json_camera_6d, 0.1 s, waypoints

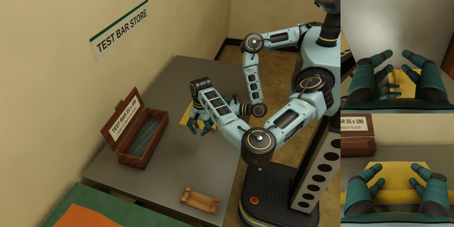R 220 -33 1236, -89 -8 45, 39 -63 67, 58, tips 19 -38 131, 19 36 131, -19 35 131, -19 -36 131. L 127 69 1044, 7 75 65, -92 -21 34, 18, tips 19 17 131, 19 -17 131, -19 -17 131, -19 17 131. Base. Camera 849, -7 -75 -66
{"right": {"position": [0.220, -0.033, 1.236], "rotation": [-0.226, -0.776, -0.589, 0.393, -0.626, 0.674], "gripper": 0.058, "thumb": [0.019, -0.038, 0.131], "index": [0.019, 0.036, 0.131], "middle": [-0.019, 0.035, 0.131], "ring": [-0.019, -0.036, 0.131]}, "left": {"position": [0.127, 0.069, 1.044], "rotation": [-0.396, 0.620, -0.677, -0.916, -0.215, 0.339], "gripper": 0.018, "thumb": [0.019, 0.017, 0.131], "index": [0.019, -0.017, 0.131], "middle": [-0.019, -0.017, 0.131], "ring": [-0.019, 0.017, 0.131]}, "base": [0.000, 0.000, 0.000]}

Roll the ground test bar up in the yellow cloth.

{"right": {"position": [0.169, -0.041, 1.264], "rotation": [-0.228, -0.782, -0.580, 0.406, -0.617, 0.674], "gripper": 0.079, "thumb": [0.019, -0.048, 0.131], "index": [0.019, 0.048, 0.131], "middle": [-0.019, 0.067, 0.125], "ring": [-0.019, -0.067, 0.125]}, "left": {"position": [0.127, 0.069, 1.044], "rotation": [-0.397, 0.622, -0.675, -0.915, -0.213, 0.342], "gripper": 0.019, "thumb": [0.019, 0.018, 0.131], "index": [0.019, -0.017, 0.131], "middle": [-0.019, -0.017, 0.130], "ring": [-0.019, 0.018, 0.131]}, "base": [0.001, 0.000, 0.001]}
